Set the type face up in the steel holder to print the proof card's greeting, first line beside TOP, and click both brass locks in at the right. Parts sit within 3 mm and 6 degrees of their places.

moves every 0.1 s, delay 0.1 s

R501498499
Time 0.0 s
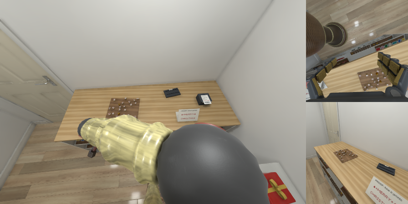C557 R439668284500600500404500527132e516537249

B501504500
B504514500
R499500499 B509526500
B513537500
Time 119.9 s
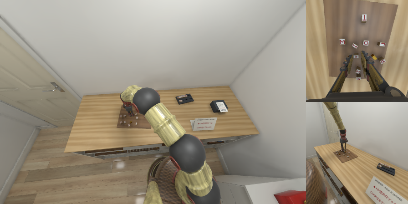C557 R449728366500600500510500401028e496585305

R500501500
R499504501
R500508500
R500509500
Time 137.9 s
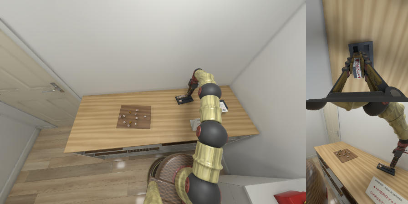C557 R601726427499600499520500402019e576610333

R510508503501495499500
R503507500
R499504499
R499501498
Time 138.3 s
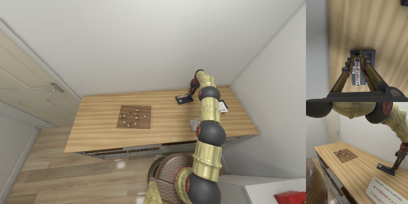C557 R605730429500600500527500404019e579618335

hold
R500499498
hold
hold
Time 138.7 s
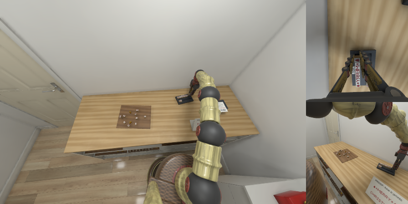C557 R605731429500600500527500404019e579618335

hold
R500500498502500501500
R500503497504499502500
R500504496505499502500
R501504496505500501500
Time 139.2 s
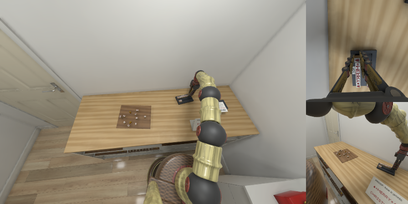C557 R605732428499600503527503404019e580617334

R501503496504499501500
R501504497502498501500
R500504497500498500500
R499504497499498500500
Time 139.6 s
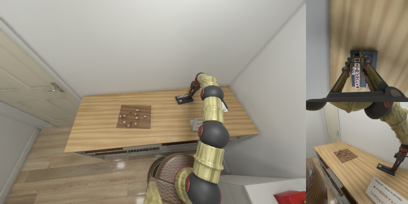C557 R605733429497600509529510405019e581614333

R498504497
R496503496
R494503496499500500500
R494502497498501499500
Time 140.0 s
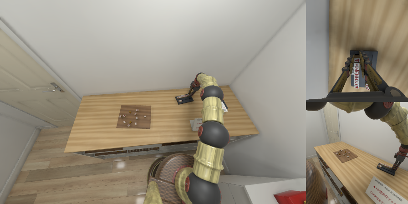C557 R604733428497600509530509405019e580614333

R495501499495502498500
R496502500493502498500
R498501500495502499500
hold
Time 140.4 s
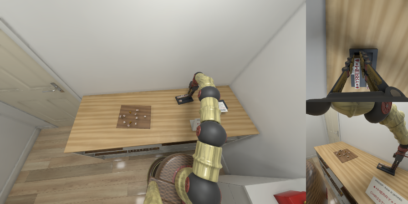C557 R603734428499600501528502404019e578619335

hold
R500498497500500500500
hold
R500498498
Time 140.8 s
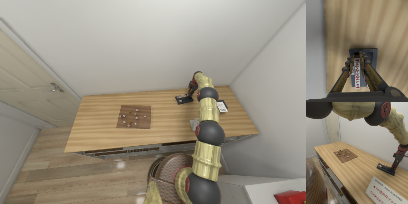C557 R603735428500600500527500404019e578620336

hold
R500498498500500500514
R500498498500500500509
hold
hold
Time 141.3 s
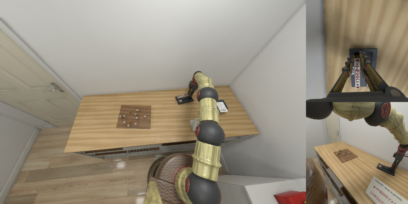C557 R603735428500600499528499404020e578620335

hold
hold
hold
R500497498501500500500
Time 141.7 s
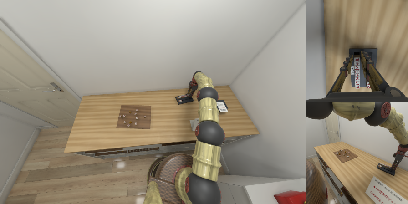C557 R603735428500600499528499404028e578620335

R499497499
R499492499
R499487498
R494483495500503500500
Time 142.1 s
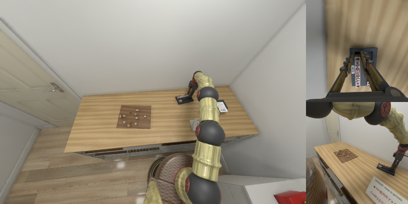C557 R602733428500600500528500404028e578619335

R485483492500506500500
R471487488500510500500
R458492484500515500500
R447495480500519500500
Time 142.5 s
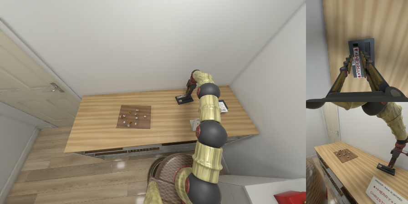C557 R593728425500600500516500401028e574610333

R441496478500521500500
R439498477500522500500
R439498477499522501500
R440498477499522501500
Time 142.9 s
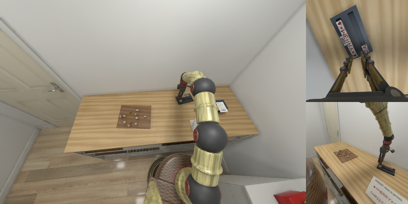C557 R568727416501600501484501401028e561597330

R440498477500522501500
R440498476500522501500
R439497477499522501500
R439498477499522501500
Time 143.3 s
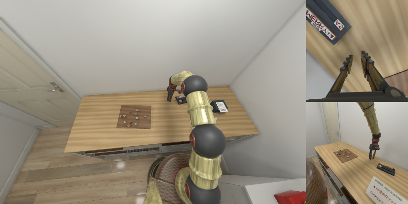C557 R542727407500600501453501412028e547590326

R439498478499522500500
R440498477500522500500
R440498477500522501500
R440497477500523501500
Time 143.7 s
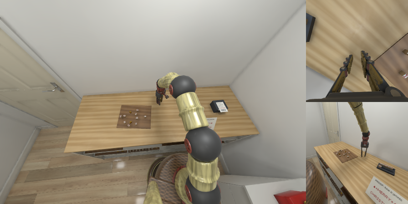C557 R515727397501600500427501432028e533586322

R440497478500523501500
R439499477499522501500
R439499477499522501500
R440499478500522501500
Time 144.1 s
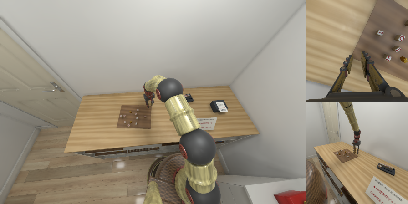C557 R489727388501600500408501460028e519585317

R443499479500521501500
R451499481500518501500
R461499485500515501500
R475499490500510501500
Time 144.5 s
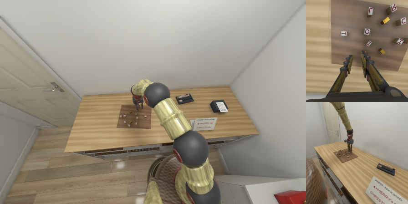C557 R466727380501600500401501488028e506587313

R488499495
R497498498500501501500
hold
R501498498
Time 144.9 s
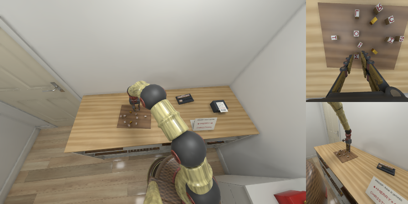C557 R461728379500600500400500495028e502588311

hold
hold
hold
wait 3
R501498499
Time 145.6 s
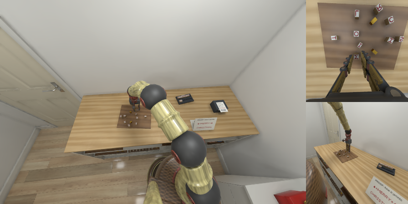C557 R461728379500600500400500495028e502588311

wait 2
R502500499500501500500
R503503499
R503507499
R501510499
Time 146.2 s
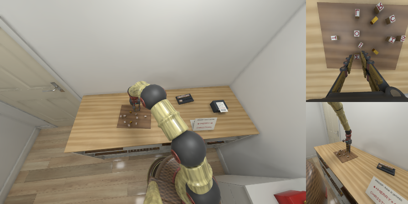C557 R461729379500600500400500496028e502588312

R501510498
R501508498500500500485
R501504498
R501501499
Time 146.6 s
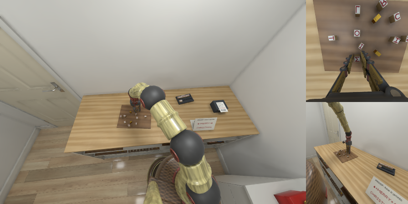C557 R461734379500600499400500496028e502592313

hold
hold
hold
R500496499
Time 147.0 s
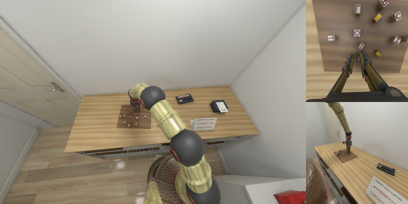C557 R461734379500600500400500496019e502592313

R500493499500500500493
R501487498
R503481498500499500504
R510477501500496500500
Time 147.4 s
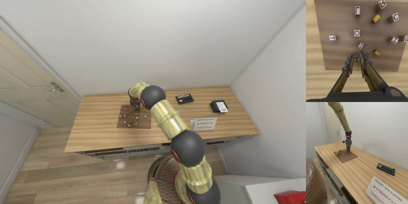C557 R461731379500600500400500496019e502591313

R519478504500493500500
R533484508500487500500
R547492511500482500500
R556496513500478500500
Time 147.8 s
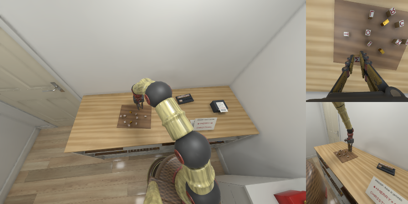C557 R472724382500600500402500481019e508584312

R561497515500475500500
R563498515500474500500
R563499515500474499500
R563498515501474499500
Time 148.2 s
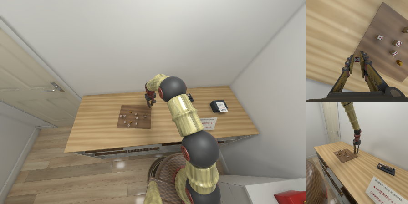C557 R498724388499600499415499447019e521581316

R563498515501474499500
R563498515501474499500
R563498515500474499500
R564498516500474499500
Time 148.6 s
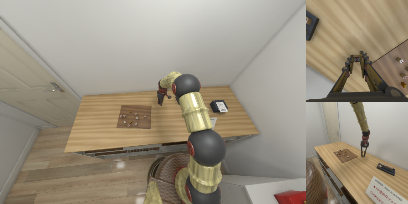C557 R524724395499600500442499418019e535581319

R564499516501474500500
R563499515501474500500
R563498515501474499500
R563497515501474499500
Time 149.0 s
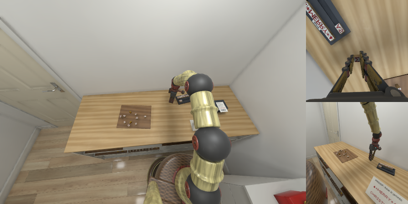C557 R551724402499600500478499403019e550584323

R562499514500475499500
R558501515501476499500
R551503513501479500500
R537506509501485500500
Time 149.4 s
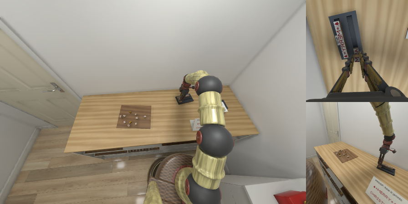C557 R577725409499600500514500401019e563590326

R524508504501490499500
R511509501
R504506500501498499500
R500504499
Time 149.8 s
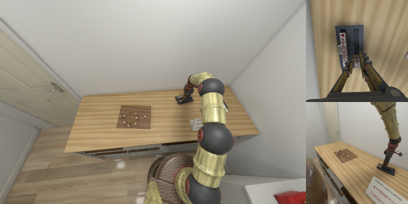C557 R586729411500600500527500404019e569596328

R500501498500500500500
hold
hold
hold
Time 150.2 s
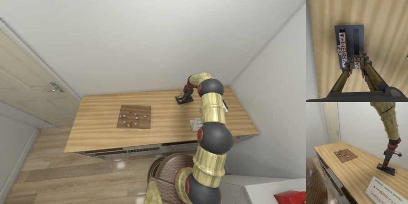C557 R586730411500600500527500404019e569597328

R500498499
hold
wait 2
R500501498502500501500
R500504498504500501500
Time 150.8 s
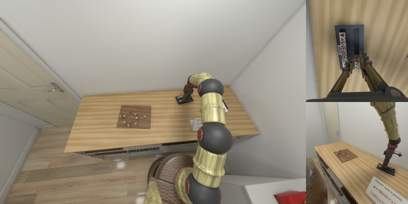C557 R586730411500600500527500404019e569597328

R501505497505500502500
R501504497505499502500
R501503497504498501500
R500503497502498500500
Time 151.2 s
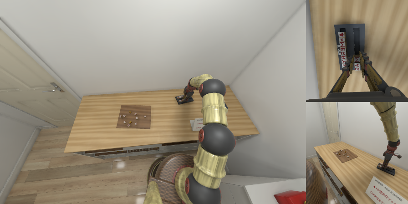C557 R586733411498600507528507404019e570596327

R500502498501498500500
R499501498
R498500497
R496500497
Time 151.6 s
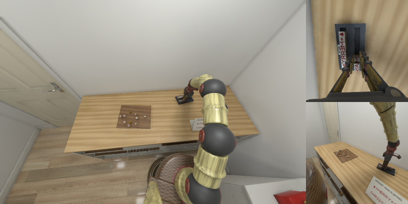C557 R586734411498600509530509405019e571595326

R495500497499499500500
R494499497497500500500
R495500498495502499500
R497502500493503498500
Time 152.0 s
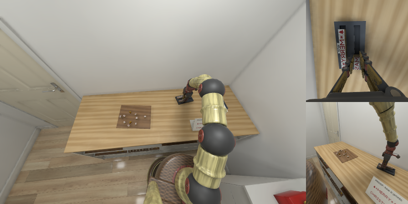C557 R583734410498600506529506405019e569596327

R499501500495502499500
hold
hold
R501498498500500500500
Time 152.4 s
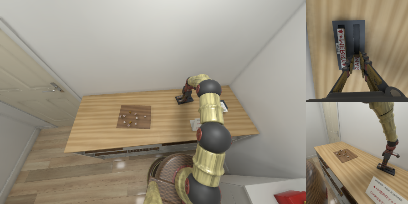C557 R583734411500600500527500404019e568599329

hold
R500498499
hold
R501498498
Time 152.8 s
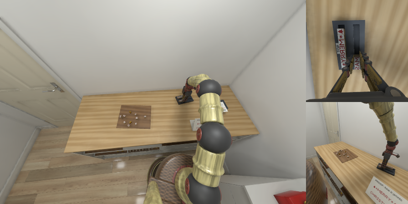C557 R583734411500600500527500404019e568599329

hold
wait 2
R500498498500500500515
R500498498500500500509
hold
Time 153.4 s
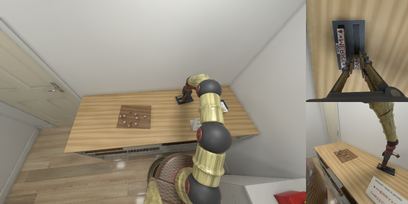C557 R583734410500600500527500404019e568599329

hold
R501498499
hold
hold
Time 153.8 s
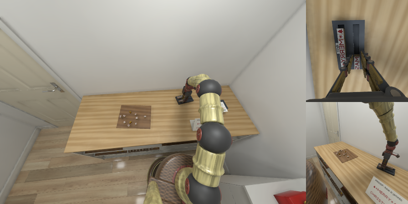C557 R584734411500600500527500404028e568599329

hold
R500498499
R499494498
R499488498
R495484496501498500500
R488483493500495500500
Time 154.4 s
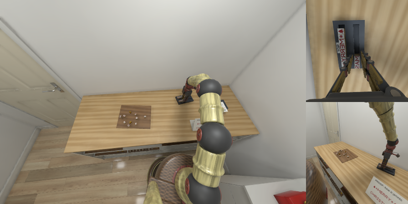C557 R583732410500600500527500404028e568597328

R475486487500490500500
R461491481500485500500
R450495475500481500500
R443497472500478500500
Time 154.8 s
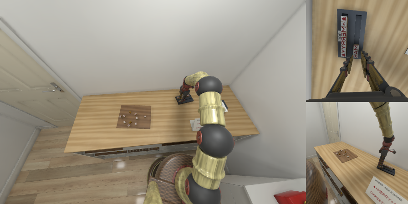C557 R572727406500600500541500409028e562590325

R440498470500477501500
R440498470499477501500
R441498470499477501500
R441498471499477501500
